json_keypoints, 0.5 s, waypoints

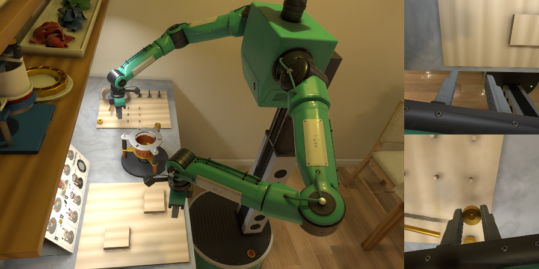R 664 -260 62, 0 0 -100, -26 97 0, 27. L 445 408 201, 0 0 -100, -17 -99 0, 42. Base. Camera 562 965 1015, -21 -73 -65, -98 15 14
{"right": {"points": [664.1, -260.0, 181.8, 670.0, -283.1, 61.9, 657.9, -237.9, 61.8]}, "left": {"points": [445.2, 407.9, 321.1, 439.9, 377.9, 200.9, 450.3, 438.9, 201.2]}, "base": [0.0, 0.0, 0.000]}

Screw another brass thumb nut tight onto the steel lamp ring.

{"right": {"points": [645.6, -226.4, 253.6, 651.9, -243.7, 133.6, 638.9, -209.3, 133.6]}, "left": {"points": [445.0, 408.3, 320.9, 439.7, 378.4, 200.8, 450.1, 439.4, 201.1]}, "base": [0.2, 0.4, 0.000]}
